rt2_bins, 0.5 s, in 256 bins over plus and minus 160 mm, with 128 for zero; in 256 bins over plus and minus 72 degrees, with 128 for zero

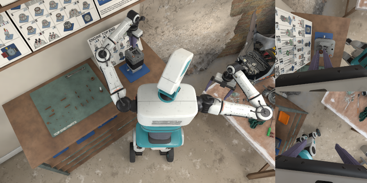R 196 -388 179, -18 10 -98, -50 -87 0, 128. L 529 189 299, -1 1 -100, -66 -76 0, 17. Base. Camera -430 190 1465, 45 -2 -89, -1 -100 2

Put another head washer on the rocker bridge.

0 128 128 128 128 128 128 0 144 113 122 128 128 130 255 128 128 128
